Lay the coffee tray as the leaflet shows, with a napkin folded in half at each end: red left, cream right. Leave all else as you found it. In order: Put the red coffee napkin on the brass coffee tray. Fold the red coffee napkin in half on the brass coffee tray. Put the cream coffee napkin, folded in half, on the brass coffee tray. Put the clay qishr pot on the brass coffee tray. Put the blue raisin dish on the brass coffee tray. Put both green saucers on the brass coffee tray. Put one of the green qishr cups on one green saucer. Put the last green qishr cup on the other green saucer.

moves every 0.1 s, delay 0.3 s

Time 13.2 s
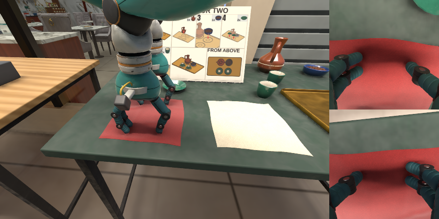C536 R486556313499600500401499514063t500459645i512539646m488539646e542476268 L491556345500600500599500487063t500541645i512460647m488460646e430470313 E522536

Rt500518497i500487498m500487498 Lt500483497i500513498m500513498
Rt500519496i500485498m500485498 L500502500t500481496i500515498m500515498
R501503500t500520495i500481497m500482497 Lt500480495i500518497m500518497
Rt500510499i500487499m500488499 Lt500490498i500512499m500512499
Rt500503500i500492499m500493499 Lt500497500i500507500m500506500
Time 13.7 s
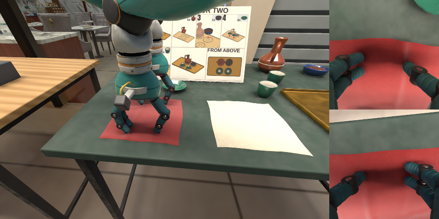C536 R486556312499600500401499514052t500467645i512536646m488536646e542476268 L491556344499600500599501487052t500534645i512465646m488465646e430470313 E522536

Rt500493503i500500501m500503501 Lt500507503i500498502m500497502
Rt500486504i500507502m500509503 Lt500513504i500492502m500491502
Rt500486503i500509502m500511502 Lt500514504i500491502m500489502
Rt500488502i500509502m500510502 Li500490502m500490502
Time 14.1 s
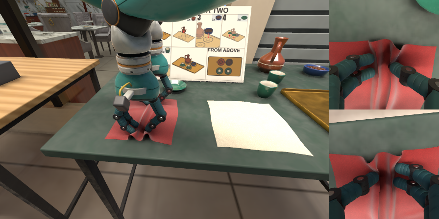C536 R486557312499600500401499514021t500484641i512523644m488520644e542476268 L491557344500600500599501487021t500517641i512478644m488480644e430470313 E522536

Rt500489502i500509502m500510502 Lt500507501i500491501m500491501
Rt500491502i500508502m500509502 Lm500493501
Rt500492502i500509502m500509502 Lt500504501i500493501m500494501
Rt500501500i500500501m500500501 Lt500497500i500501500m500501500
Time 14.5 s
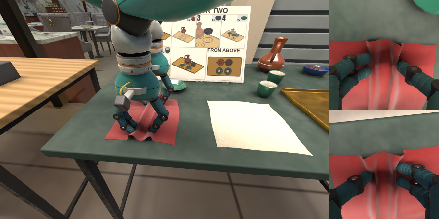C536 R486557312500600500401500514037t500472644i512527645m488527645e542476268 L492556344500600500599500487040t500529645i512472646m488472646e430470313 E522536

Rt500508498i500494499m500494499 Lt500488498i500509499m500508499
Rt500515497i500489498m500489498 Lt500479494i500516497m500516497
Rt500516496i500488497m500488497 Lt500476492i500519495m500518495
Rt500509498i500491498m500491498 Lt500486496i500515497m500513497
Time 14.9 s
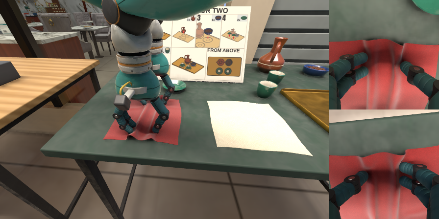C536 R486556313500600500401500514045t500468646i512530646m488530646e542476268 L492556344500600500599500487047t500532646i512468646m488469646e430470314 E522536

Rt500503500i500494500m500494500 Lt500497501i500507500m500505500
Rt500499501m500498501 Lt500503503i500501502m500500502
Rt500497502i500499501m500501501 Lt500506503i500497502m500497502
Rt500494502i500502501m500505501 Lt500511503i500492502m500492502
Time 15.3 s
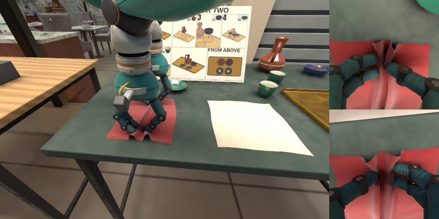C536 R486557312499600500401499514020t500483642i512521644m488520644e542476268 L491557344500600500599500487008t500510639i512485643m488485642e430470313 E522536

Rt500492502i500505501m500507501 Lt500513503i500489502m500490502
Rt500493502m500507502 Lt500511503i500489502m500491502
R501502500t500493502i500506502m500507502 Lt500507502i500490502m500492502
Rt500497501i500503501m500503501 Lt500502501i500497501m500497501
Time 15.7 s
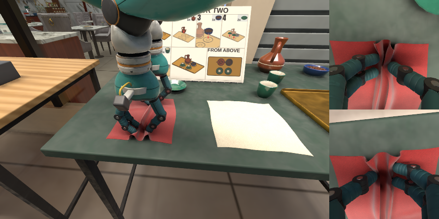C536 R486557312499600500401499514022t500481644i512521645m488519645e542476268 L491557344500600500599500487014t500515643i512484645m488484645e430470313 E522536

Rt500503500i500498500m500499500 Lt500497500i500503500m500502500
Rt500508498i500494499m500495499 Lt500492498i500508499m500507499
Rt500511497i500492498m500492498 Lt500487495i500511497m500510497
Rt500513496i500490498m500490498 Lt500485495i500513497m500512497
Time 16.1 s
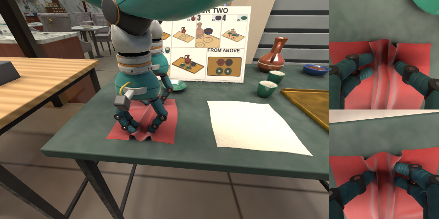C536 R486556312500600500401500514029t500477645i512523646m488522646e542476268 L491556344500600500599500487031t500524645i512476646m488476646e430470313 E522536

Rt500516493i500485495m500486495 Lt500484494i500515496m500513496
Rt500511496i500487497m500490497 Lt500491498i500509498m500509498
Rt500511496i500488497m500490497 Lt500492498i500508498m500508498
Rt500504500i500494500m500495500 Lt500498501i500503500m500504500
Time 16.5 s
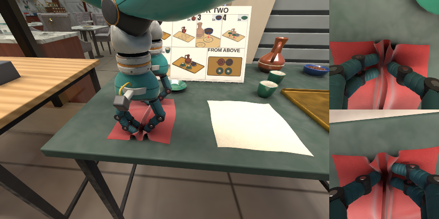C536 R486557312499600500401499514011t500488642i512517645m488515644e542476268 L491557344500600500599500487007t500511641i512487644m488487644e430470313 E522536

Rt500507498i500492498m500492499 Lt500497499i500505499m500505499
Lt500497500m500504500
Rt500513494i500488495m500488495 Lt500491496i500509497m500510497
Rm500489495 Lt500489495i500510496m500511496
Rt500518490i500484493m500484493 Lt500482490i500517493m500517492
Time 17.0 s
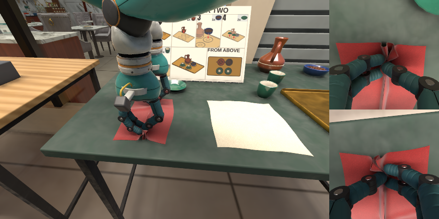C536 R487557312500600500401500514000t500495640i512507644m488507644e542476268 L491557344500600500599500487000t500505641i512493644m488492644e430470313 E522536

Rt500519488i500482491m500482491 Lt500480488i500518491m500518491
Rt500520488 Lt500479488i500518491m500519491
Ri500481491m500482491 Lt500479487i500519490m500519490
hold
Rm500481491
Rt500520487
Rt500521487i500481490
Rm500481490
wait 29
Lm500519490
Rt500514492i500487494m500487494 Lt500486492i500513494m500514494
Rt500499500i500499499m500499499 Lt500501500i500500499m500501499
Rt500487504i500510502m500510502 Lt500513504i500490502m500491502
Rt500485504i500512502m500511502 Lt500515504i500488502m500489502
Rt500484504i500513502m500513502 Lt500515504i500488502m500487502
Ri500511502m500512502 Li500491502m500489502
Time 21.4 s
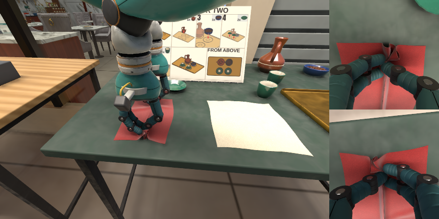C536 R486557312500600500401500514000t500495641i512507645m488507645e542476268 L491557344500600500599500487000t500505642i512494644m488493645e430470313 E522536

Rt500491502i500509502m500510502 Lt500507502m500491502
Rt500487502i500512502m500512502 Lt500510501i500491501m500489501
Rt500487502i500512502m500512502 Lt500510501i500491501m500489501
Rt500488502i500511502 Lt500510501i500491501
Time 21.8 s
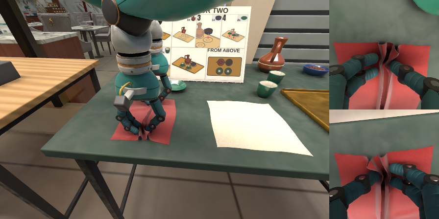C536 R486557312500600500401500514016t500483644i512516646m488516645e542476268 L491556345500600500599500487018t500517645i512483646m488483646e430470313 E522536

Ri500509501m500509501 Lm500493501
Rt500501500i500501500m500501500 Lt500502500i500497500m500497500
Rt500509498i500493499m500493499 Lt500492498i500505499m500505499
Rt500517495i500486497m500486497 Lt500484495i500512497m500512497
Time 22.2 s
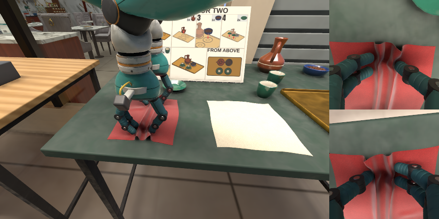C536 R486556312500600500401500514032t500475645i512523646m488524646e542476268 L492556345500600500599500487032t500525645i512477647m488475647e430470314 E522536

Rt500524491i500481494m500481494 Lt500476492i500518495m500518495
Rt500517493i500485495m500485495 Lt500481492i500517495m500517495
Rt500504498i500496498m500496498 Lt500494497i500506498m500506498
Rt500486505i500510503m500511503 Lt500513505i500490503m500491503
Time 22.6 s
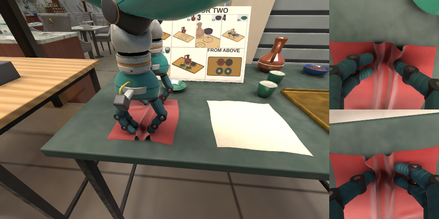C536 R486556312499600500401500514024t500480644i512521646m488521646e542476268 L491556345500600500599500487026t500521644i512478646m488477646e430470313 E522536

Rt500478507i500517505m500518505 Lt500522507i500482504m500483504
Rt500480506i500516504 Lt500520506i500483504m500484504
Ri500512503m500511503
Rt500491502i500510502m500508502 Lt500506501i500494501m500494501
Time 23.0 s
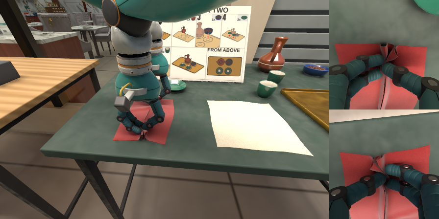C536 R486557312500600500401500514002t500492640i512511642m488511642e542476268 L491557344500600500599500487001t500508639i512490643m488489643e430470313 E522536

Rt500492501i500508501m500507501 Lt500504501i500495501m500495501
Rt500490501i500510501m500510501 Lt500507501i500492501m500492501
Rt500488501i500513501m500513501 Lt500509501i500489501m500490501
Rt500489501i500512501m500513501 Lt500509501i500489501m500490501
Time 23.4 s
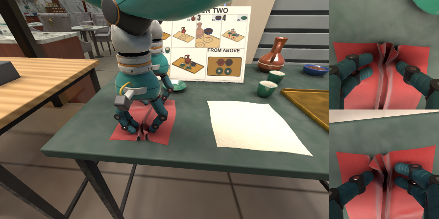C536 R486556313500600500401500514031t500475645i512524646m488523646e542476268 L492556344500600500599500487034t500526645i512476646m488475646e430470313 E522536

Rt500491501i500511501m500511501 Lt500508501m500491501
Rt500489500i500513500m500513500 Lt500508500i500490500m500490500
Rt500490500i500513500m500513500 Lt500509500i500489500m500488500
Rt500491500 Lt500508499i500490500m500489500
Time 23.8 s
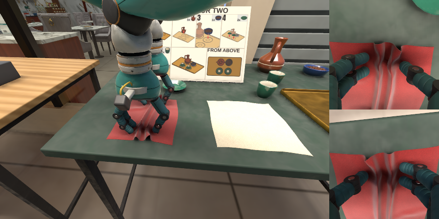C536 R487556313500600500401500514048t500466645i512531646m488531646e542476268 L492556344500600500599500487046t500533646i512469646m488469646e430470314 E522536

Rt500497500i500505501m500505501 Li500492500
Rt500511499i500492500m500492500 Lt500497499i500501500m500502500
Rt500524496i500481498m500481498 Lt500485498i500511499m500511499
Rt500535491i500473495m500473495 Lt500473495i500521497m500520497
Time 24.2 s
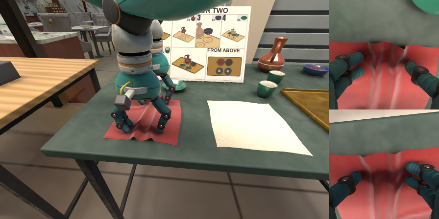C536 R487556313500600500401500514066t500457645i512540646m488540646e542476268 L492556344500600500599500487063t500541646i512461646m488461646e430470314 E522536

Rt500529491i500475494m500475494 Lt500497500i500503500m500503500
Rt500516495i500484496m500484496 Lt500498500i500504500m500504500
Rt500497502i500500501m500499501 Lt500507502i500497501m500496501
Rt500478508i500517505m500517505 Lt500509501i500493501m500493501
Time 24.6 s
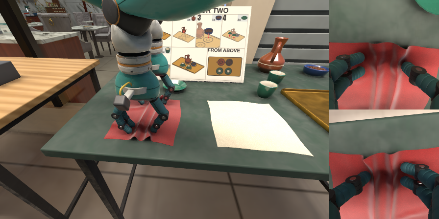C536 R486557312499600500401499514032t500477642i512527645m488527645e542476268 L491556345499600500599501487046t500530644i512467646m488467645e430470313 E522536

Rt500467508i500527505m500527505 Lt500512502i500490501m500489501
Rt500472505i500524503m500524503 Lt500511501i500489501m500489501
Rt500480502i500521502m500521502 Li500490501m500490501
Rt500486500i500515500m500516500 Li500492501m500492501
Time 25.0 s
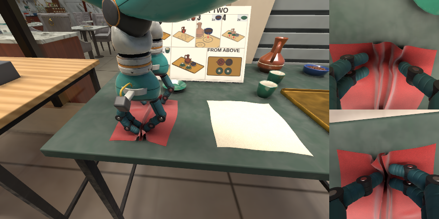C536 R486557312500600500401500514015t500485641i512517643m488517643e542476268 L491556344500600500599500487045t500531644i512469646m488469645e430470313 E522536

Rt500490500i500513500m500513500 Li500493500m500492500
Rt500497500m500511500 Li500493500m500493500
Ri500504501m500504501
Rt500507500i500493501m500494501
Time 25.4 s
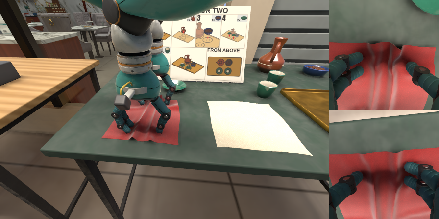C536 R487556313500600500401500514064t500457646i512539646m488539646e542476268 L492556344500600500599500487064t500541645i512461647m488461646e430470314 E522536

Rt500516498i500486499m500486499 Lm500496501
Rt500525496i500479498m500480498
Ri500481497m500481497 Li500497501m500497501
Ri500486498m500486498 Li500499501
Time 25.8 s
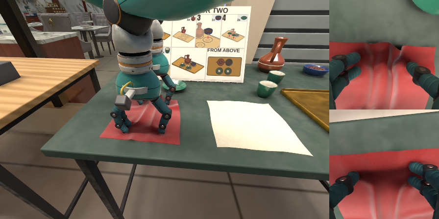C536 R487556313499600500401499514071t500455646i512543646m488543646e542476268 L492556344500600500599500487067t500542645i512457646m488457646e430470314 E522536

Rt500504501i500492500m500491500
Rt500499502i500497501 Li500501500
Rt500499502i500498501 Lm500498500
Rt500499501i500499501m500497501 Li500502500
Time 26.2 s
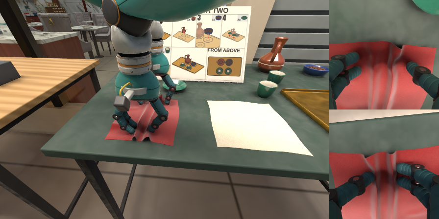C536 R486557312499600500401499514029t500478642i512524644m488525644e542476268 L492556344500600500599500487068t500542645i512456647m488458647e430470314 E522536

Rt500499501i500500501 Lt500502500i500499500m500496500
Rt500496501i500503501m500501501 Li500499500
Rt500492501i500508501m500505501 Lm500495500
Rt500491501i500509501m500507501
Rt500492501i500510501m500507501 Li500501500
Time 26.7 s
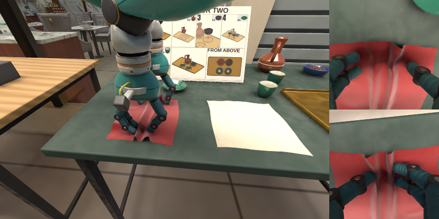C536 R486557312499600500401499514027t500478644i512520646m488523646e542476268 L492556344499600500599501487068t500543645i512456647m488458647e430470314 E522536

Rt500493501i500509501m500508501
Ri500508501m500508501 Li500501500
Rt500495501i500508501m500508501
Rt500489501i500514501m500515501 Lt500503500i500499500m500494500
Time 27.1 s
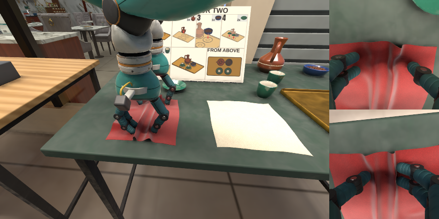C536 R487556312500600500401500514038t500471645i512526646m488526646e542476268 L492556344499600500599501487070t500543645i512456647m488456646e430470314 E522536

Rt500487501i500516501m500516501 Li500498500
Rt500487500i500515500m500516500
Rt500491500i500512500 Lm500495501
Rt500489499i500516499m500516499 Lt500502500i500496500m500494500
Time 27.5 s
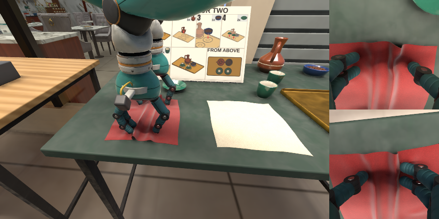C536 R487556313500600500401500514050t500465645i512533646m488532646e542476268 L492556344499600500599501487072t500545645i512456647m488455646e430470314 E522536

Rt500491500m500514500 Li500495500
Ri500513500 Lm500494500
Rt500499500i500505500m500505500
Rt500513500i500488501m500492501
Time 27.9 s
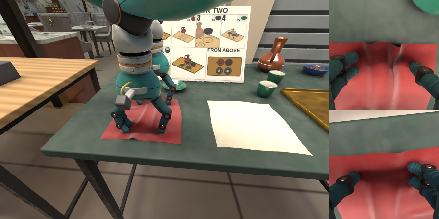C536 R487556313500600500401500514074t500453645i512544646m488545646e542476268 L492556344499600500599501487076t500547645i512454647m488454647e430470314 E522536

Rt500526497i500475499m500481499
Rt500537493i500467496m500472497
Rt500532492i500471495m500473496
Rt500517495i500483497m500484497 Lt500503500i500496500m500492500
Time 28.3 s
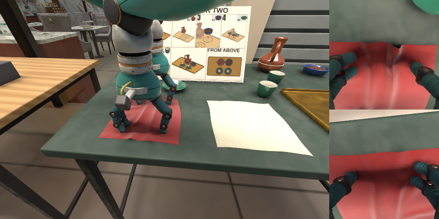C536 R487556313499600500401499514077t500453645i512548646m488546646e542476268 L492556344500600500599500487079t500548645i512452646m488452647e430470314 E522536

Rt500493503i500504502m500503501 Lm500491500
Rt500471507i500523505m500522504 Lt500503500i500496500
Rt500465506i500529503m500528503 Li500499500m500492500
Ri500529502m500528502 Li500502500
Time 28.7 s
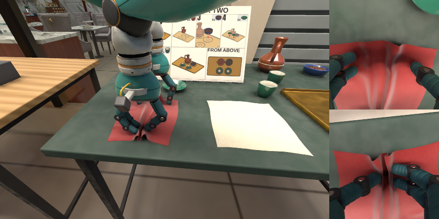C536 R487557312500600500401500514014t500487639i512518642m488519643e542476268 L492556344500600500599500487081t500549645i512450647m488452647e430470313 E522536

Rt500482500i500525500m500524500 Lm500496500
Rt500492500i500519499m500519499
Rt500498500i500515499m500515499 Lm500497500
Rt500498500i500514498m500515498 Lt500503500i500498500m500494499
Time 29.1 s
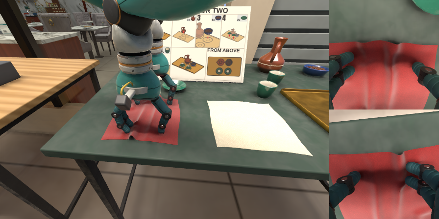C536 R487556313500600500401500514071t500454646i512542646m488542646e542476268 L492556344500600500599500487086t500551645i512449647m488447647e430470314 E522536

Rt500498500m500511499
Rt500494500i500508499m500509499 Lt500506500i500495500m500490499
Rt500494500i500497501m500498501 Li500494500
Rt500494500i500493502m500493502 Li500493500m500499500
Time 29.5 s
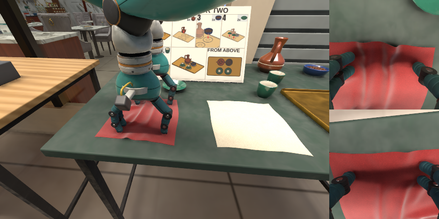C536 R487557313500600500401500514096t500447645i512560645m488560645e542476268 L492556344499600500599501487087t500552645i512449647m488447647e430470313 E522536

Rt500498500i500495502m500495502 Li500492500m500504500
Rt500505501i500495502m500494502 Li500492500
Rt500512501i500491502m500491502 Li500492499
Rt500520500i500484502m500484502
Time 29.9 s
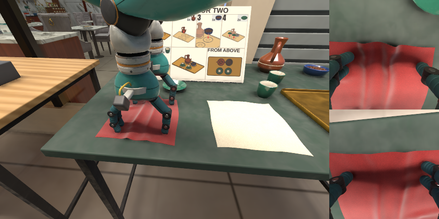C536 R486557312500600500401500513100t500444645i512560646m488561646e542476268 L492556344500600500599500487096t500557645i512448647m488440646e430470313 E522536

Rt500527498i500479501m500478501 Li500494499
Rt500518499i500486501m500485501 Lt500502500i500493499m500499500
R501503500t500505500i500494500m500494500 L499501500i500495500m500498501
R503501500t500494501i500499500m500498500 L499499500t500504501i500499501m500496501
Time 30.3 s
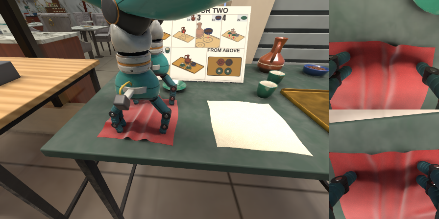C536 R486556313500600500401500513084t500453646i512554648m488554648e542476268 L491557344500600500599500487098t500557645i512442646m488443646e430470314 E522536

R503498500t500486501i500504500m500503500 L500496500t500504500i500502501m500494501
R502494500t500478500i500510499m500509499 L500492501t500502500m500495500
R500489500t500478500i500513499m500512499 L500488500i500502500m500499500
R500490499t500485499 L500490499m500501500
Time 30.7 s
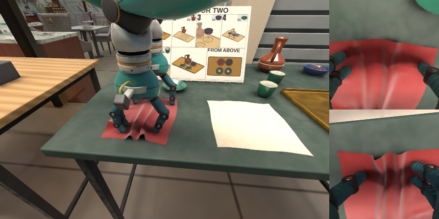C536 R486556312499600500401499514068t500463646i512547648m488548648e542475268 L491556344499600500599501487104t500560646i512437646m488441647e430469313 E522536

R500495499i500505499 L500495500i500501500
hold
hold
hold
